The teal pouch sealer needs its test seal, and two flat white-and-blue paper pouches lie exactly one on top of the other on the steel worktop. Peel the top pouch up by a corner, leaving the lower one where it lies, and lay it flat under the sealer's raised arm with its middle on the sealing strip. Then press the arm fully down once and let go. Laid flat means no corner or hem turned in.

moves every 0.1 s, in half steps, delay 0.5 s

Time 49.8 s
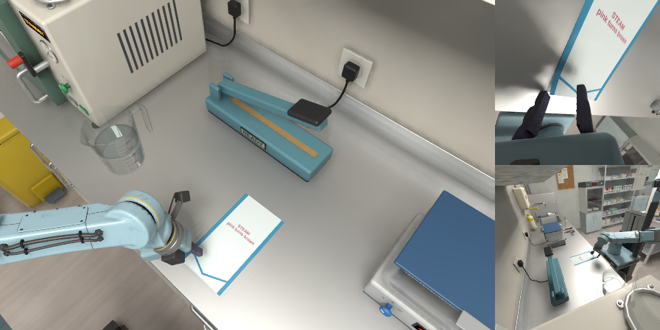C558 R473694316549587503587451505044e369650288

R496490501500500480500e480524486
hold
hold
hold
hold
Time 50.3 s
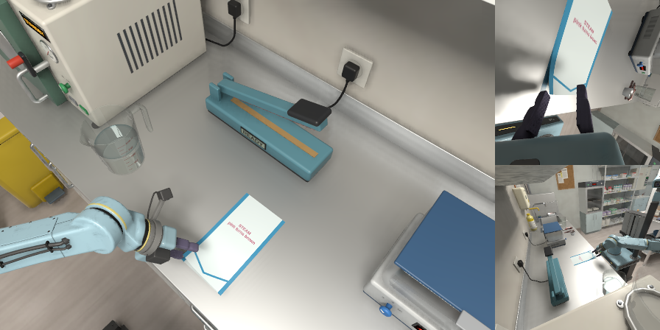C558 R472689316575566505566425504044e358665284

hold
R501502499
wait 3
R504496501500500508500
R510494501500500514500
R516492501499500518500
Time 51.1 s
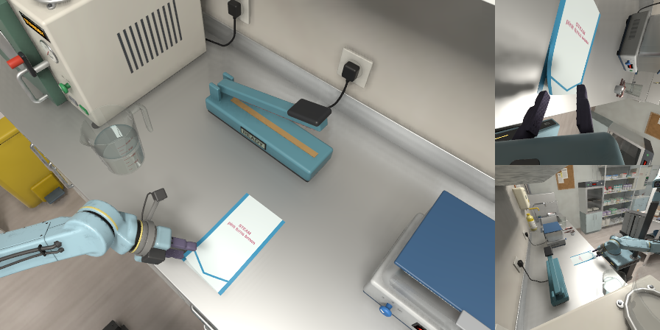C558 R472688316579562504562421504044e357667284

R516488504499500518500
R520484505499500518500
R517484505499500518500
R503498500498500523500
R487514493499500527500
